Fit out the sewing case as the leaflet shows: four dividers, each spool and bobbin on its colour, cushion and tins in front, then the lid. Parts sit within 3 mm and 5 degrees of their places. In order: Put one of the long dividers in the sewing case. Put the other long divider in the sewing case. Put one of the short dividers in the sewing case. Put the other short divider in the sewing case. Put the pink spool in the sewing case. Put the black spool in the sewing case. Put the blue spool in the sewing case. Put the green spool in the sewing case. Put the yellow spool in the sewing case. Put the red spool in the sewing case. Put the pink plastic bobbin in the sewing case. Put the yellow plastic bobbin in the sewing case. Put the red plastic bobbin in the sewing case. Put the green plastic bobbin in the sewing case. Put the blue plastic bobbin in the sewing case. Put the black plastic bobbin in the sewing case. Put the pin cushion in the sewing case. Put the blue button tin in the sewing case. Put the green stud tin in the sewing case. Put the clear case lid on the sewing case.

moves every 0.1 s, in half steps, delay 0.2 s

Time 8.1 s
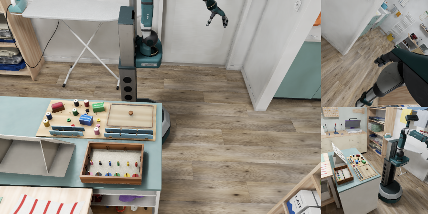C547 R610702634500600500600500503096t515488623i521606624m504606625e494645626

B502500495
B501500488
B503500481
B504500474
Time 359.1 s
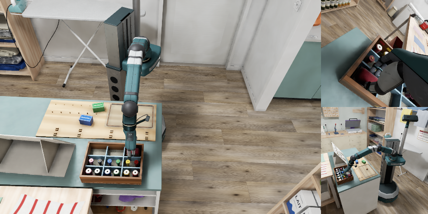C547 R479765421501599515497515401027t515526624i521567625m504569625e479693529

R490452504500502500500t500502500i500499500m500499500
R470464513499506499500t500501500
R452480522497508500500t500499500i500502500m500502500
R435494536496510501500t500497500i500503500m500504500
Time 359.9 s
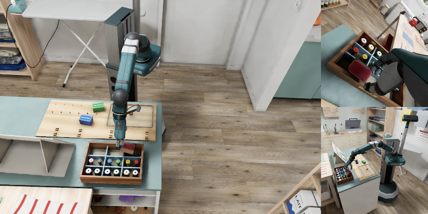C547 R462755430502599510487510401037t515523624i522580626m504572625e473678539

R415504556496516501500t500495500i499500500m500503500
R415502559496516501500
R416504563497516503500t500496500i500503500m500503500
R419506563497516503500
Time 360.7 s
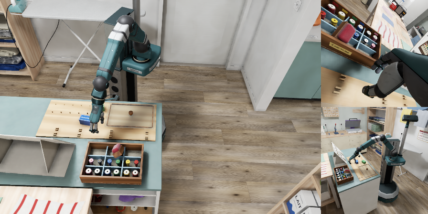C547 R429758454502600504464504407050t515514624i521580626m504580625e462664555

R432504573496516504500t500497500i500503500m500503500
R440502565497514503500
R447498555499512501500t500498500i500502500m500502500
R459498544499510501500
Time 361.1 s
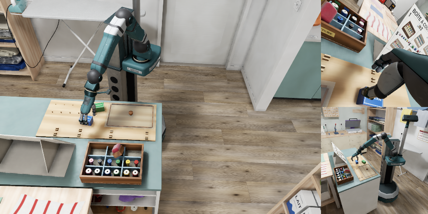C547 R415759468500600500454500411057t515511624i521583626m504583625e459660563

R467500535499508501500
R477502525499506501500
R486500517
R493500510500502500500
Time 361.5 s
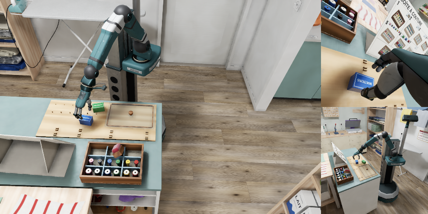C547 R409758476499600499449498414059t515510624i521584626m504584625e458658566

hold
hold
hold
B497500503
B487500513
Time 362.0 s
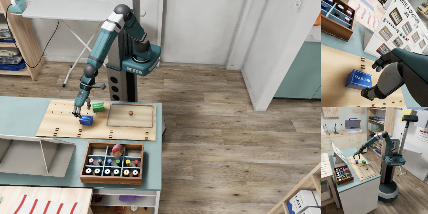C547 R408759477499600499448498415059t515510624i521584626m504584625e458658567

B472499528
B458498546
R499500501 B447497558
B440496563
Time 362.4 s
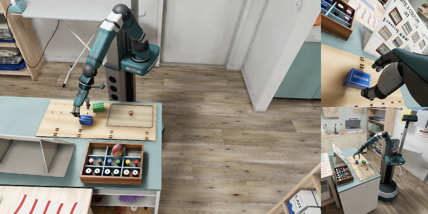C547 R406759477499600499451498413059t515510624i521584626m504584625e451658570

R501500499 B437495566
B438495564
B443496557
B452496547
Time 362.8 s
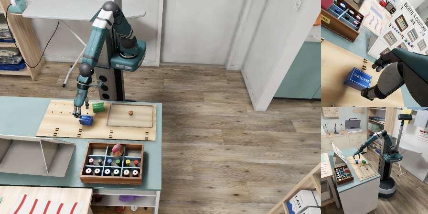C547 R407758477500600498467498406059t515510624i521584626m504584625e435658576

B465497535
R503500500 B480498519
hold
R500500500
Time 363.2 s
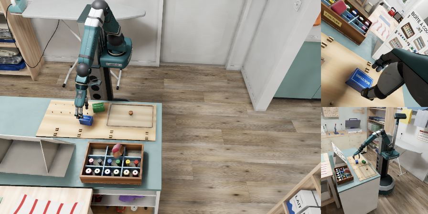C547 R408759476500600498480498402059t515510624i521584626m504584625e425658578

hold
hold
hold
hold
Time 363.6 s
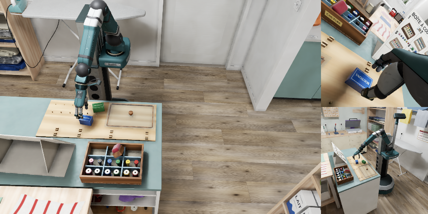C547 R407759476500600498480498402059t515510624i521584626m504584625e424658578

B501500500
B509500500
B523500501
B537500502
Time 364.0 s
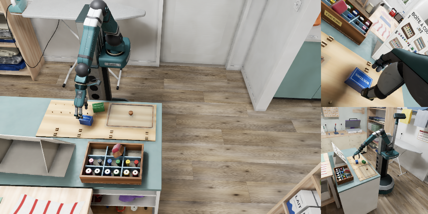C547 R407759476500600498479498402059t515510624i521584626m504584625e425658578

B543500505
B538501505
B524501504
B510500498
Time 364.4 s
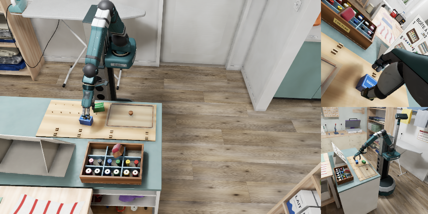C547 R422759475500600498479498402059t515510624i521584626m504584625e441658577

B506500485
B511500469
R503500500 B519500454
B526499443
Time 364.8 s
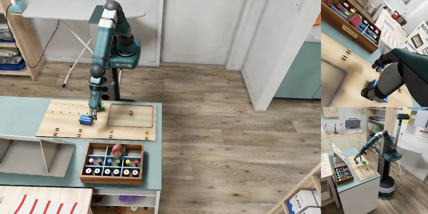C547 R424759475500600498477498403059t515510624i521584626m504584625e444658577

R497500500 B530499434
B532498428
B533498425
B534498425
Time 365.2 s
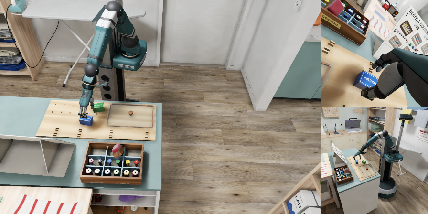C547 R410759478499600499461498408059t515510624i521584626m504584625e447658574

R500500500 B533498428
B530498434
B525499444
B519499457
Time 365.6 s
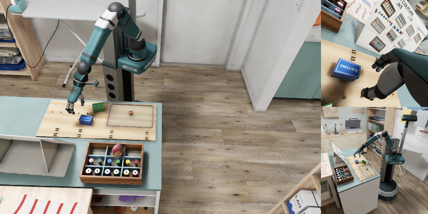C547 R394759485499600499442498418059t515510624i521584626m504584625e450658571

R500500500 B513500470
B506500485
R501500499
hold
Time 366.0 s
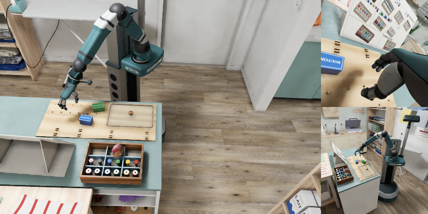C547 R386759490499600499434498425059t515510624i521584626m504584625e452658570

hold
R504496493500502497500
R507494484499504496500
R513490473497506491500
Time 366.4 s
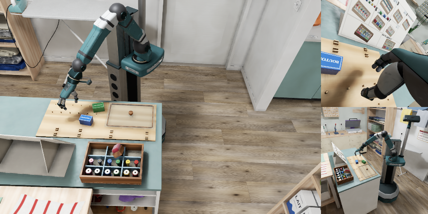C547 R386759490499600499433499425059t515510624i521584626m504584625e452658570

R520490463497508489500
R526488458497508486500
R527488456497508486500
R527486456497510486500
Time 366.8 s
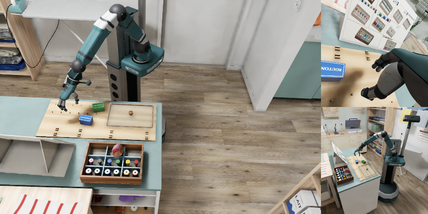C547 R389757484506600497430502429059t515510624i521584626m504584625e452659567

R527488456497510486500t500499500i500501500
R527486454499510487500
R529486452499510487500
R530488454500510486500
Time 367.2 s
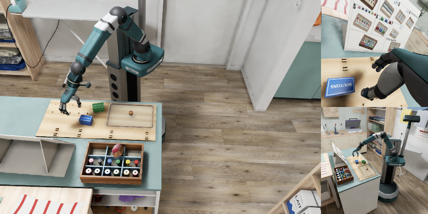C547 R395754475516599495426508434059t515510624i521584626m504584625e452661563

R533490454500510486500
R531490455499510487500
R531490455499510487500
R534494458500510489500
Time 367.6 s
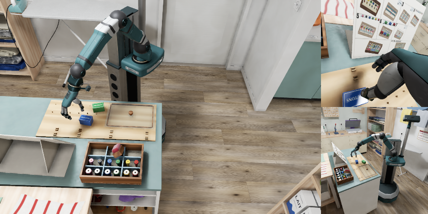C547 R401752465525597494422516439060t515509624i521585626m504584625e453664558

R538496456501510487500m500501500
R540496458501510487500
R541494456500510489500
R541496456500512489500
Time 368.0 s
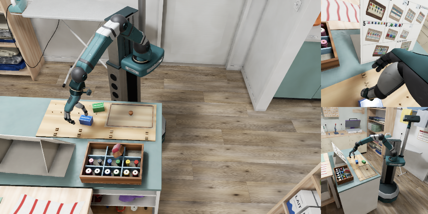C547 R409750456533594492420523445060t515509624i521585626m504585625e454668553

R543498458501512487500
R540502461503510489500
R541502462501510490500
R543500461501512490500
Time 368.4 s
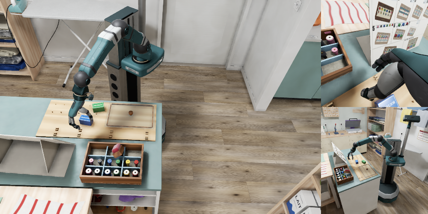C547 R417749448540591490418531452060t515509624i521585626m504585625e455672547

R546498461503512489500
R547502462504510490500
R548506464504510490500
R547504462503512492500
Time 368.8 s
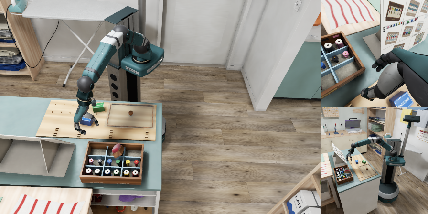C547 R426749440546588488417538459060t515509624i521585626m504585625e458677541

R548504461503512492500
R550506462504512490500
R553506465506510492500
R553506468504510493500
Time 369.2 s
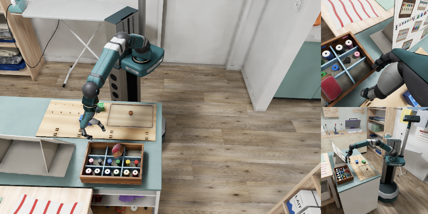C547 R436750432551585487417545467060t515509624i521585626m504585625e460684535

R553506468504512493500
R547506471504510493500
R537506475503508494500
R527502482501506496500
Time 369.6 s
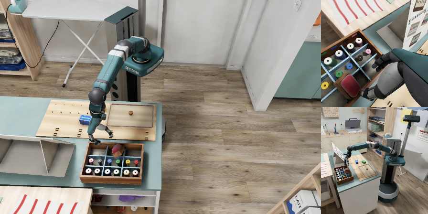C547 R447751425554583486417550476060t515509624i521585626m504585625e464694529

R518500490501504499500
R510500496501502499500
hold
hold
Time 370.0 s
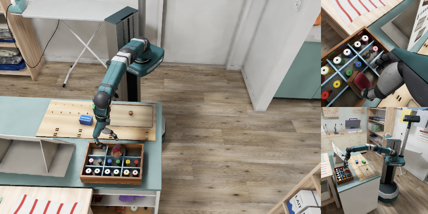C547 R452752422556582485417553480060t515509624i521585626m504585625e465699526

hold
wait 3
R501498499
hold
R500500500
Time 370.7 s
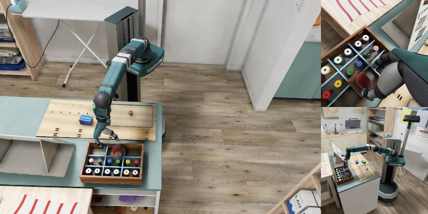C547 R452752422556582485417553480060t515509624i521585626m504585625e465699526

hold
hold
R500500500497502500500
R503502503492506500500m500499500
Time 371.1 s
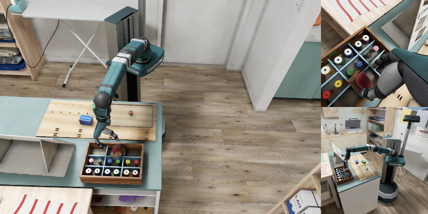C547 R452752422556582485417553480060t515509624i521585626m504585625e465699526

R503506509489508500500
R503508511486510500500t500501500
R501510513484512498500t501506500i500497500m500499500
R501510513483512500500t500501500i500500499
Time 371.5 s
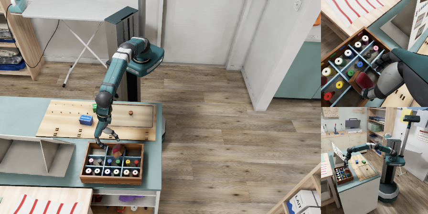C547 R453753423555580476416551480060t515509624i521585626m504584625e466689531

R501508513483512500500t500504500i500497500m500498500
R501510510484510498500t500501500i500499500m500499500
R503512509484510498500t500499500m500498500
R503514509484510498500t501500500m500499500
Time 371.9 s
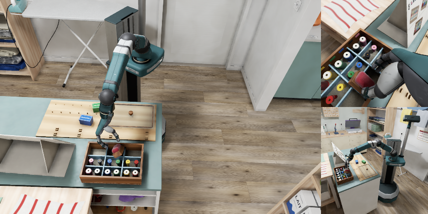C547 R453755424553576462415550481054t515513624i521582625m504583625e468679537

R507516504486508497500t500499500i500499500m500499500
R510520499489506497500
R511520492
R510518490497500500500
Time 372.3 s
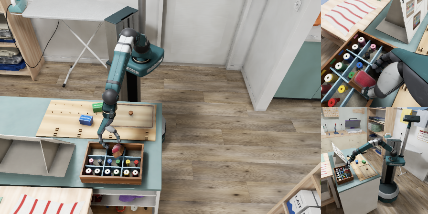C547 R455758425552571452415549481054t515512624i521581625m504582625e469676539

R510514490
R507510493500498500500
R504506496
hold
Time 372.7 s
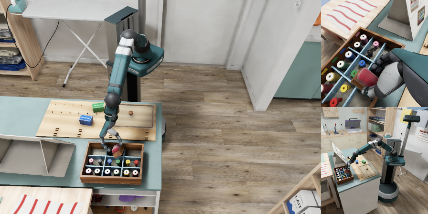C547 R457761423552570451415549480054t515512624i521581625m504582625e469678537

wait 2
Rt500505500i500495500m500495500
hold
Ri500495500m500495500
Rt500504500i500495500m500495500
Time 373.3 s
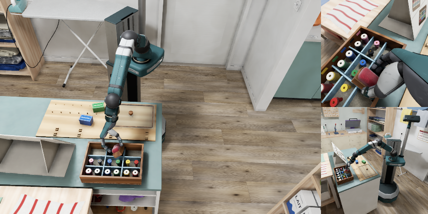C547 R457762422552570452415549480050t515514624i521579625m504579625e469678537

Rt500504500i500495500m500495500
Rt500504500i500495500m500495500
Rt500504500i500495500m500495500
Rt500504500i500495500m500495500
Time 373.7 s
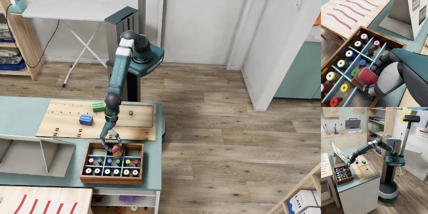C547 R457762422552570452415549480039t515519624i521573625m504573625e469678537

Rt500502500i500499500m500499500
Rt500507499i500497499m500499499
Rt501512497i500494498m500497498
Rt501513497i500492498
Rt501513497i500491498m500494498
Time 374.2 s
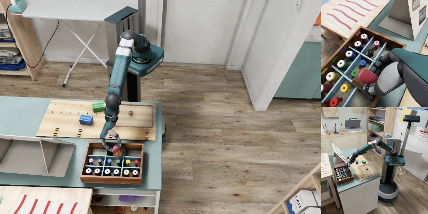C547 R457762422552570452415549480035t515521625i521570625m504571625e469678537

Rm500494499
hold
hold
R501492499
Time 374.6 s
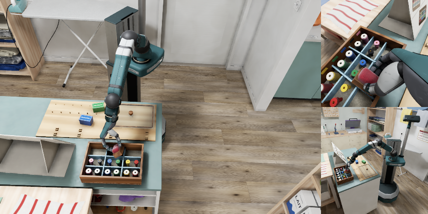C547 R457762422552570452415549480033t516522624i521570625m504570625e469678537

R500484497
R500474497
R500468497
R501458496500498500500
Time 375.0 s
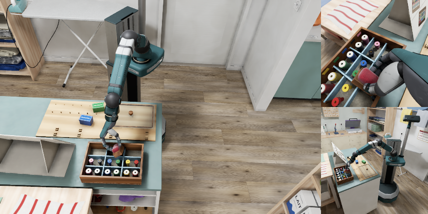C547 R457759422552570452415549480033t516522624i521570625m504570625e469678538

R504452496500496503500
R511460497501486507500
R514472497503478511500
R517486497504472516500
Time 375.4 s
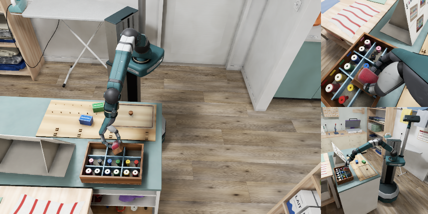C547 R458750421553572454415547477033t516522624i521570625m504570625e470676539

R516492496504472516500
R517496497504472516500
R517496497503472514500
R517498497503472514500
